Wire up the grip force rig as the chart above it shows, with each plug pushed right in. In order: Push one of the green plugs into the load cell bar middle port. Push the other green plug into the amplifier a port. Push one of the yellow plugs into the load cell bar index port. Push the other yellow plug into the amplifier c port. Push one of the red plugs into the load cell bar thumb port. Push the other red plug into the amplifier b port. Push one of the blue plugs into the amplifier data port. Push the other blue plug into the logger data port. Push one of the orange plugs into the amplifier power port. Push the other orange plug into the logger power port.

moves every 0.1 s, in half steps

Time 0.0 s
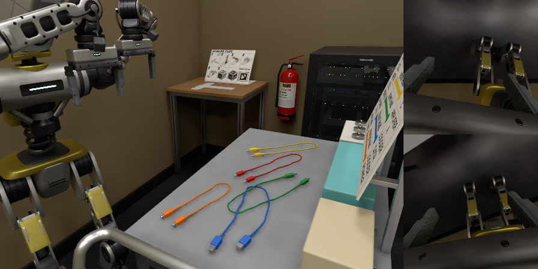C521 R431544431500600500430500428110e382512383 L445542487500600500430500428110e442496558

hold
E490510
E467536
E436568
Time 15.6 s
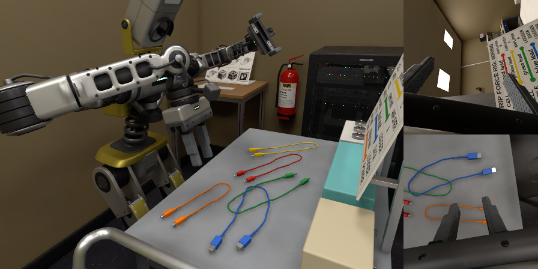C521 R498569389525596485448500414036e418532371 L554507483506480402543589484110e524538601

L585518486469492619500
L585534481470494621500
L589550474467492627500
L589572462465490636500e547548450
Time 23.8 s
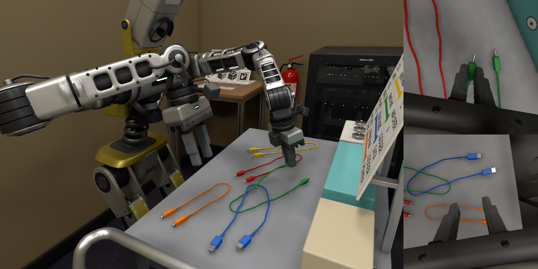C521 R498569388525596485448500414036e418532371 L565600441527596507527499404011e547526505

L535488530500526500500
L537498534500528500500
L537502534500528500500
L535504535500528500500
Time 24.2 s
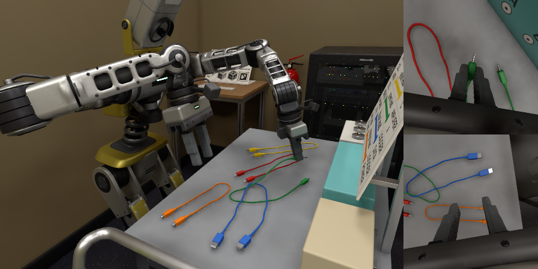C521 R498569389525596485448500414036e418532371 L573599448527596501506499400011e551525515

L535502535500528500500e514496543
L537502534500528500500
L536500532500528500500
L534502533500526500500
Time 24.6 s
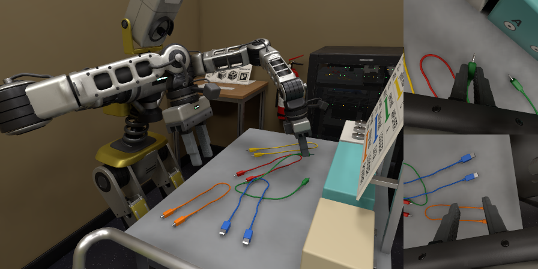C521 R498569389525596485448500414036e418532371 L581600455527596495485499401011e554525525

L534500533500526500500
L537500534502528499500
L536500532500528500500
L535500530500528500500
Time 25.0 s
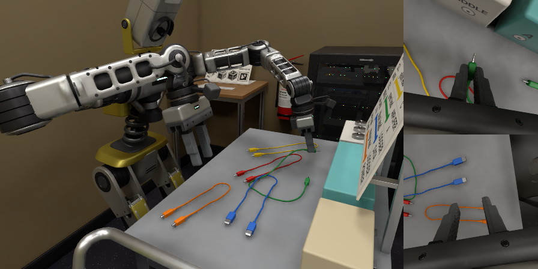C521 R498569389525596485448500414036e418532371 L589600463525596490465499406011e555527534

L539502530500528500500
L542504523500526500500e501506521
L541504510500518500500
L537504496500510500500
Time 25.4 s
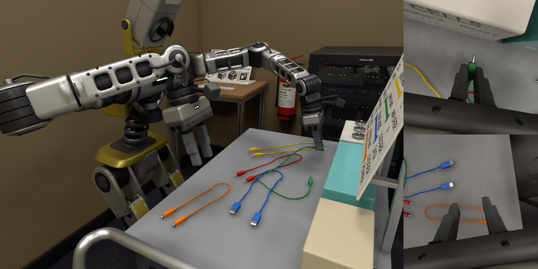C521 R498569389525596485448500414036e418532371 L598600466523596486450499414011e556529538

L527504491
L515504491
L509500495
L503500498
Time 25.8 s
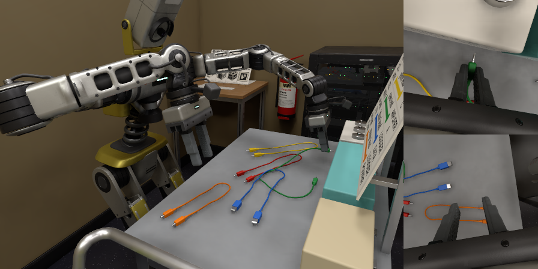C521 R498569389525596485448500414036e418532371 L601601465523596485449499414011e556531535

hold
hold
hold
L500500500500502500500
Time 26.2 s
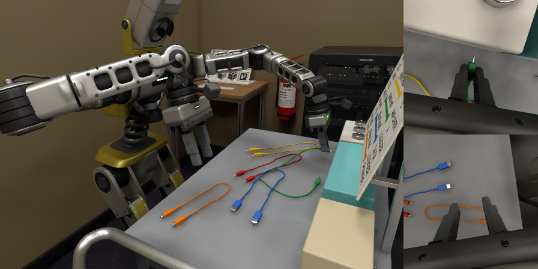C521 R498569389525596485448500414036e418532371 L601601465523596485449499414011e556531535

hold
hold
hold
hold
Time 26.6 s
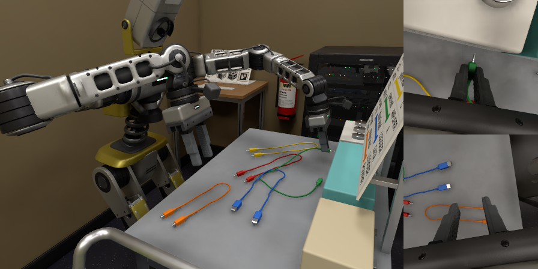C521 R498569389525596485448500414036e418532371 L601601465523596485448499414011e556531535

hold
hold
hold
hold
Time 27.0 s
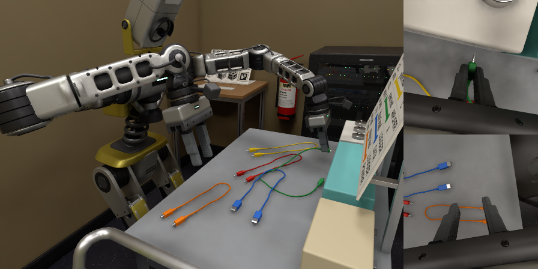C521 R498569389525596485448500414036e418532371 L601601465523596485448499414011e556531535

hold
hold
hold
hold
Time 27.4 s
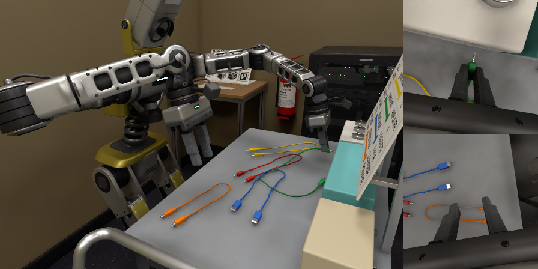C521 R498569389525596485448500414036e418532371 L601601465523596485448499414011e556531535

hold
hold
hold
hold
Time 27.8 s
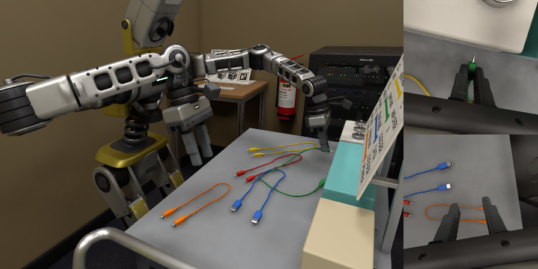C521 R498569389525596485448500414036e418532371 L601601465523596485448499414011e556531535

hold
hold
hold
hold
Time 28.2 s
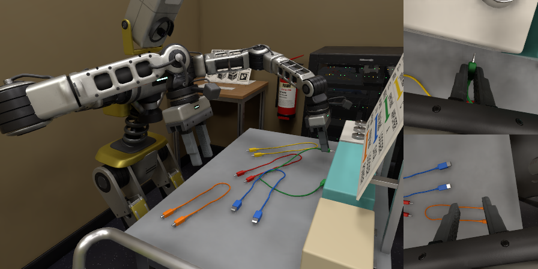C521 R498569389525596485448500414036e418532371 L601601465523596485448499414011e556531535

hold
hold
hold
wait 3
L502500499
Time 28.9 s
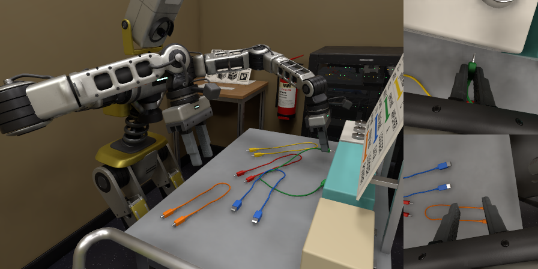C521 R498569389525596485448500414036e418532371 L601601465523596485448499414011e556531535

L504500500
L506500499
hold
L503498498
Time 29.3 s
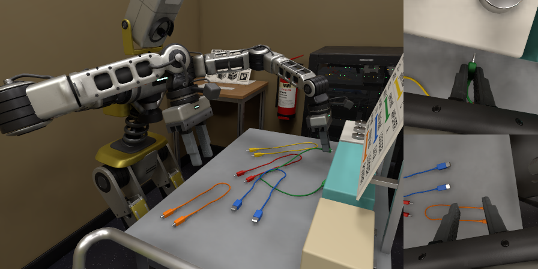C521 R498569389525596485448500414036e418532371 L602601464523596485448499414011e556532534

hold
L502500499
hold
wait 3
L502500499
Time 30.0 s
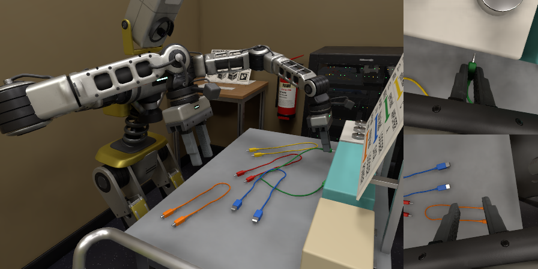C521 R498569389525596485448500414036e418532371 L602601464523596485448499414011e556532534

L503500498
L503500498
hold
L502500499
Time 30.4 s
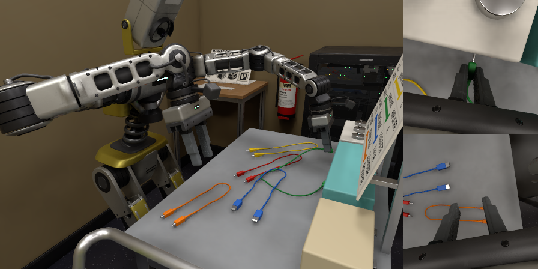C521 R498569389525596485448500414036e418532371 L603601464523596485448499414011e556532533

L503500498
L503500498
L503500498
L503498498
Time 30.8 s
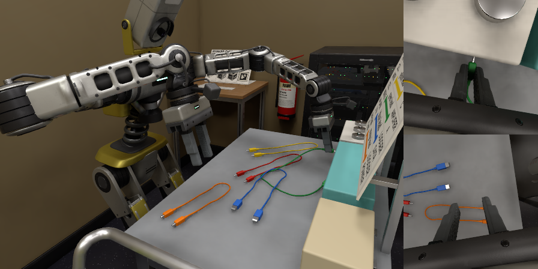C521 R498569389525596485448500414036e418532371 L604601464523596485448499414011e556532533

L503498498
L503498498
L503498498
L505498497
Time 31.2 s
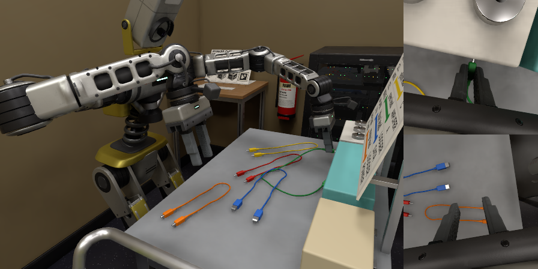C521 R498569389525596485448500414036e418532371 L604601463523596485448499414011e556533532

hold
L505498497
L505498497
hold
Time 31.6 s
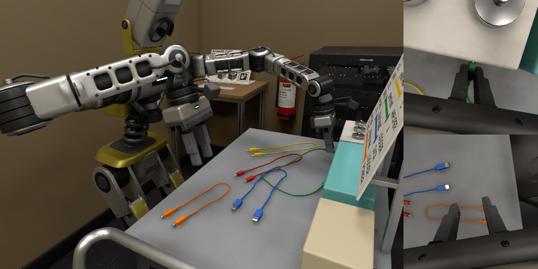C521 R498569389525596485448500414036e418532371 L605601463522596486448499414011e556533531

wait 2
L503498498
L505498497
L505498497
L505498497
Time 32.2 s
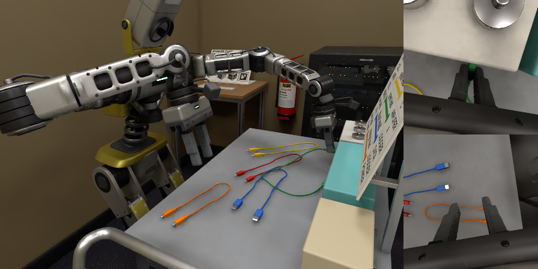C521 R498569389525596485448500414036e418532371 L605601463522596486448499414011e556533531

L507498496
L508498498
L510498497
hold
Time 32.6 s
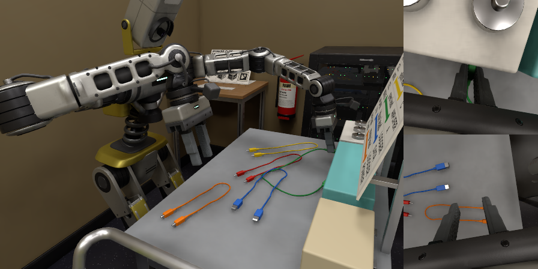C521 R498569389525596485448500414036e418532371 L605601463522597486448499414011e556533530

L510498497
hold
L511498495
hold
L513498494
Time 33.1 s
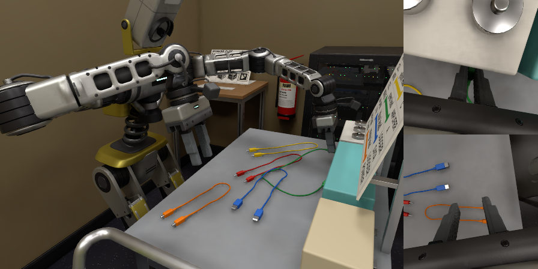C521 R498569389525596485448500414036e418532371 L606601462522597486448499414011e556534530

L511500495
hold
hold
L505500497
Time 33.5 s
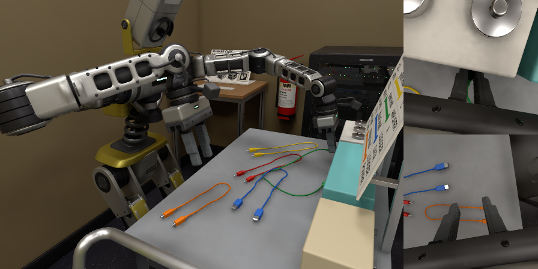C521 R498569389525596485448500414036e418532371 L606601462522596486448499414011e556534529

L503500498
L502500499
hold
L500500500
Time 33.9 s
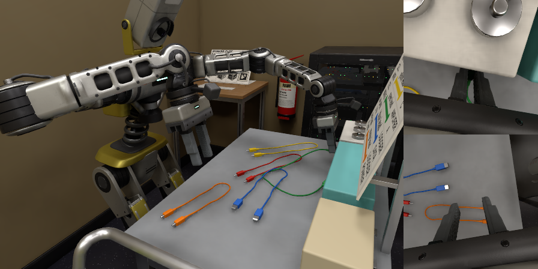C521 R498569389525596485448500414036e418532371 L606601462523596485448499414011e556534530

hold
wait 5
L498500501
hold
L497500502
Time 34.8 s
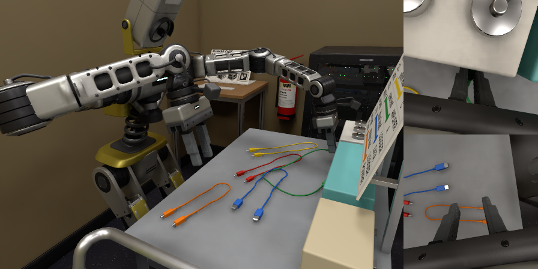C521 R498569389525596485448500414036e418532371 L606601462523596485448499414011e556534530

hold
hold
L495500503
hold
hold
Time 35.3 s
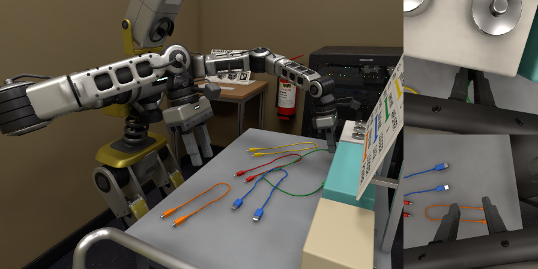C521 R498569388525596485448500414036e418532371 L606601462524596485448499414011e556533530

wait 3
L497498502
L498498501501500502515
hold
hold
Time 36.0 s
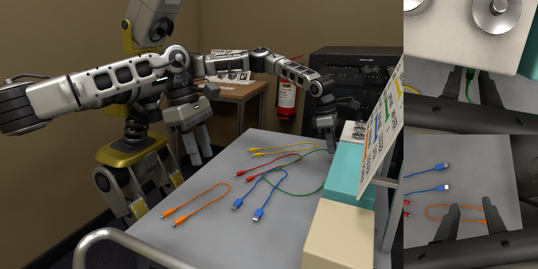C521 R498569389525596485448500414036e418532371 L606601462523596485448499414026e556533530

hold
hold
hold
L499490503
L498478504
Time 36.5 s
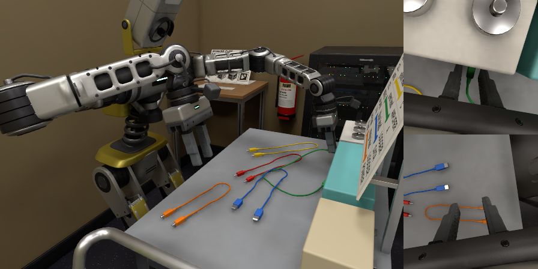C521 R498569389525596485448500414036e418532371 L606599462523596485448499414026e556533531

L492464502502498499500
L486460497e496470505
L476468480498494497500
L464484463497488495500
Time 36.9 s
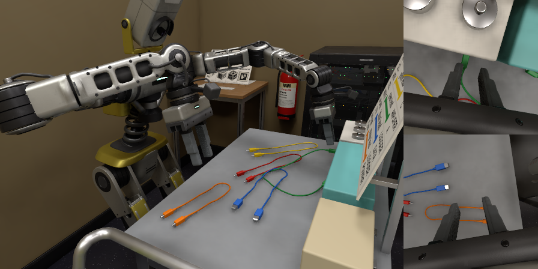C521 R498569389525596485448500414036e418532371 L602592460525596486452500413026e555528531

L459496455499486494500
L459500452499486494500
L459502452499486494500
L459502452499486494504e487486459
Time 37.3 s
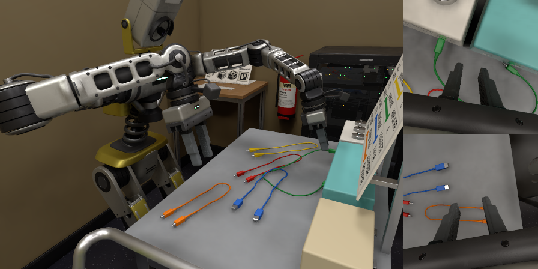C521 R498569389525596485448500414036e418532371 L593592449531594488461501408026e554526524

L459500452499486494500
L461500451499486494497
L463504450499488494500
L461506451496488493500
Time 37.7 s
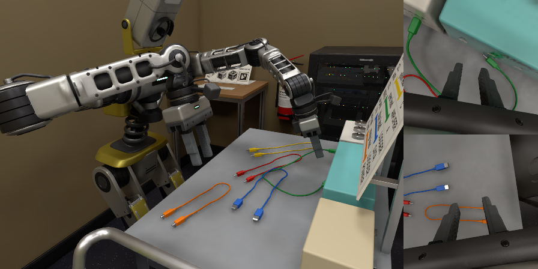C521 R498569389525596485448500414036e418532371 L584593439537592490471501404027e550525514

L459504452496486493500
L460502454499486494500e475496447
L460502454499486494500
L461504456499486494504
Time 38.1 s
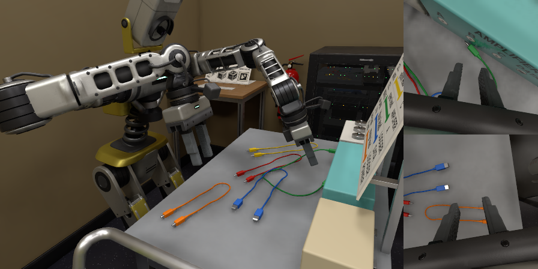C521 R498569389525596485448500414036e418531371 L575593429543590493482501402028e545524503

L464512456499488494500
L470520455499490494497
L483534457498494497500
L496546463
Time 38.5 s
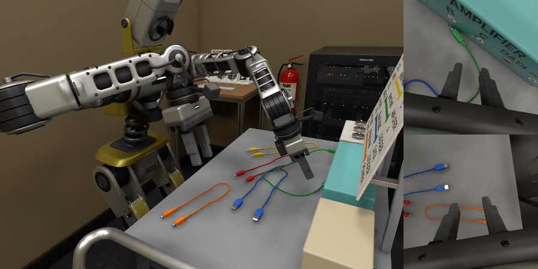C521 R498569389525596485448500414036e418531371 L570599419546589495488500401028e539530492

L504544472
L504536476
L503526482
L502518487
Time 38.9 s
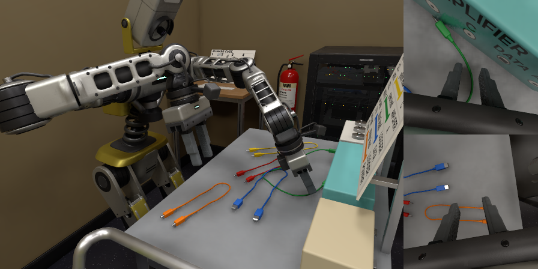C521 R498569389525596485448500414036e418531371 L571606414546589495488500401028e534538486

L500508493
hold
hold
hold
L498502501
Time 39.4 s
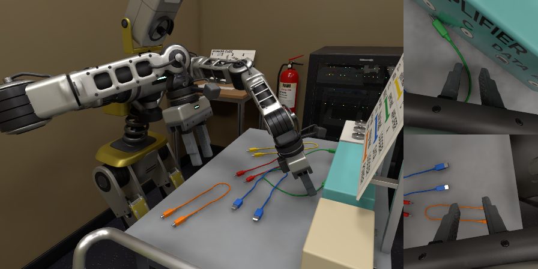C521 R498569389525596485448500414036e418531371 L571607414546589495488500401028e533539485

L496504500
L495506499
L496506498
L499504498
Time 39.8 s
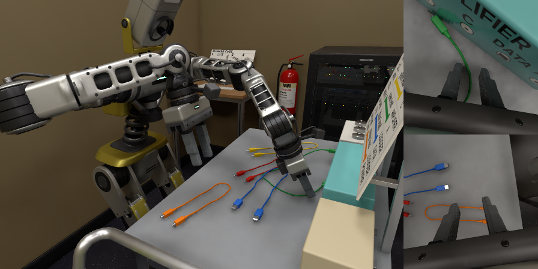C521 R498569389525596485448500414036e418531371 L570608414546589495488500401028e533540485

L500504500
L498504501
hold
L500502500
hold
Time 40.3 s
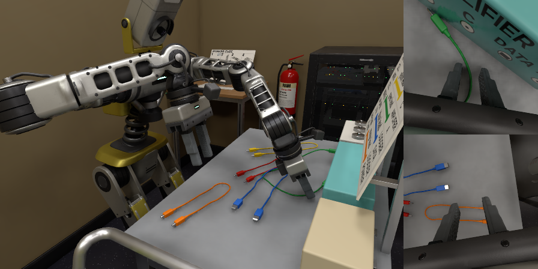C521 R498569389525596485448500414036e418531371 L570609414546589495488500401028e533540485

L500502500
L500502500
hold
L500502500
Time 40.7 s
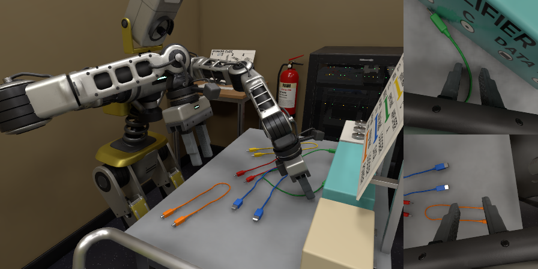C521 R498569389525596485448500414036e418531371 L570609414546589495488500401028e533540485

L500504500
hold
hold
hold
L500502500500500500472
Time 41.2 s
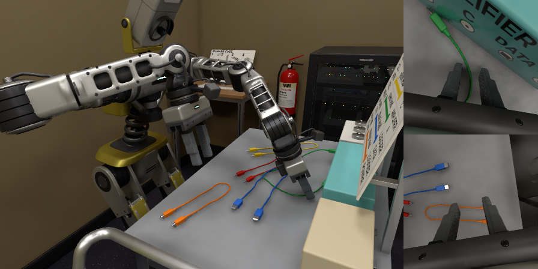C521 R498569389525596485448500414036e418531371 L570609414546589494488500401025e533541485

hold
hold
hold
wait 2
L498498504
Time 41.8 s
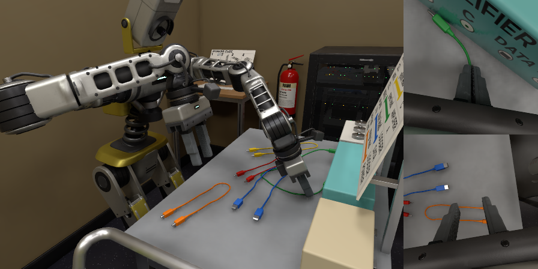C521 R498569389525596485448500414036e418531371 L570609414546589494488500401002e533541485

L494494506
L492488510e507478508
L490486515
L488490523
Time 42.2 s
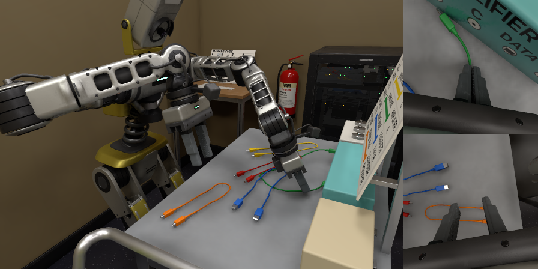C521 R498569389525596485448500414036e418532371 L568607416546589494488500401002e535537487

L486494527
L486496527
L486498527
L487500529
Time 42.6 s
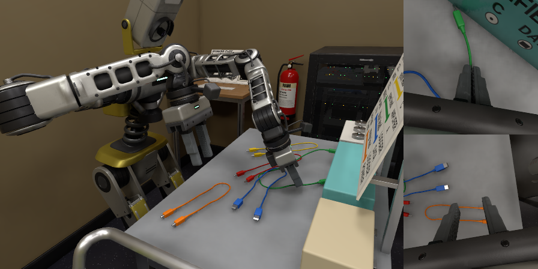C521 R498569389525596485448500414036e418532371 L565607423546589494488500401002e539532492

L487502529
L485500530
L484500528
L486500527e507482515
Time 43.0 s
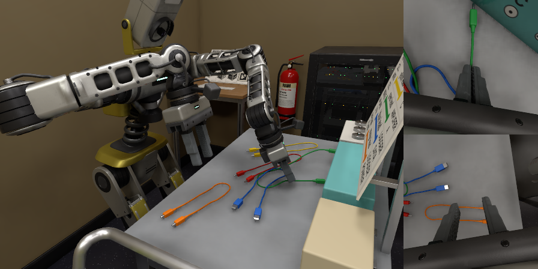C521 R498569389525596485448500414036e418532371 L562607429546589494488500401002e542529497

L486500527
L487500524
L489500521
L492500514
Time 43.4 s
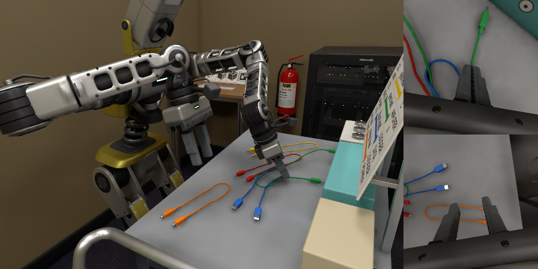C521 R498569389525596485448500414036e418532371 L559607434546589494488500401002e544526500

L495500508
L498500504
hold
hold
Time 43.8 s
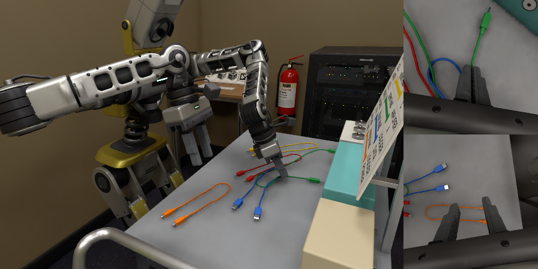C521 R498569389525596485448500414036e419532371 L559607435546589494488500401002e544525501

hold
L500504500
L500510500
L500510500
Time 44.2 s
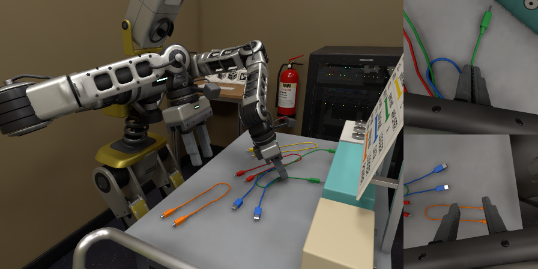C521 R498569389525596485448500414036e419532371 L559608435546589494488500401002e544526501

L500508500500500500528
hold
hold
hold
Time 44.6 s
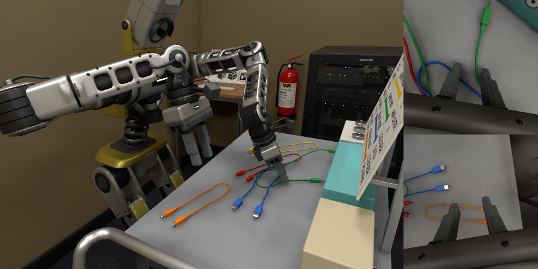C521 R498569389525596485448500414036e419532371 L559609435546589494488500401030e544527501

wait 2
L504494500
L510488497
L521488492501502502500
L530490491501506502500
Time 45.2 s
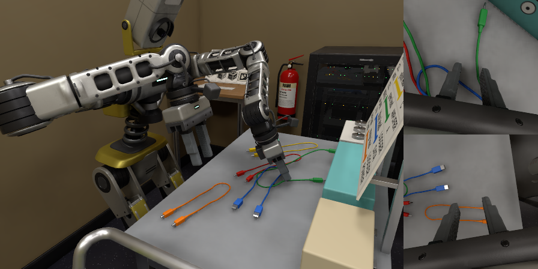C521 R498569389525596485448500414036e419532371 L561607434546589494487500401030e544526501

L538494493500508504500
L542496493500510504500
L544498492500512504500e507506508
L541498491500512504500
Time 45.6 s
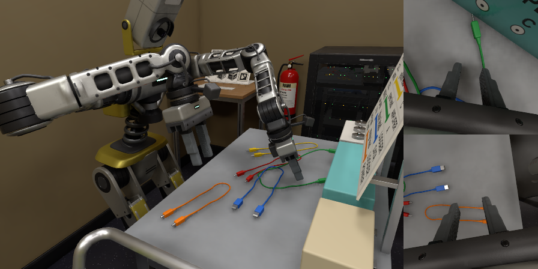C521 R498569389525596485448500414036e418532371 L570606432542590492480500402030e546528503

L538498493499510503500
L529500494501508502500
L522498494501506502500
L514498496
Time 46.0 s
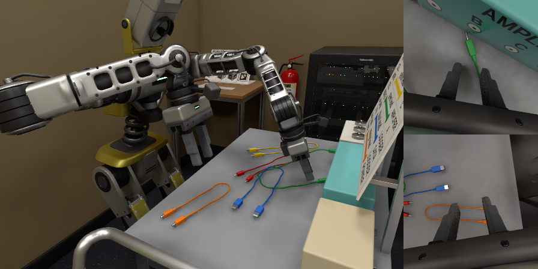C521 R498569389525596485448500414036e418532371 L576605431540591490474500404030e547530503

L507500500500502500500
L503500501
hold
hold
hold
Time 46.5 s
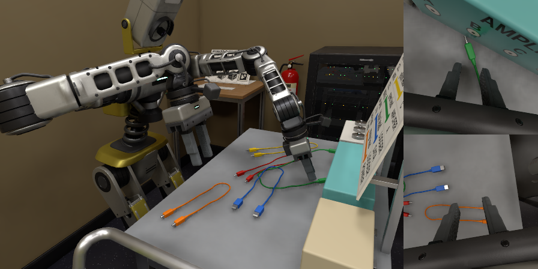C521 R498569389525596485448500414036e418532371 L578605431539591489473500404030e547531504

L502500499499498498500
L504500500497498495500
L510500501498496492500
L514500501498494489500
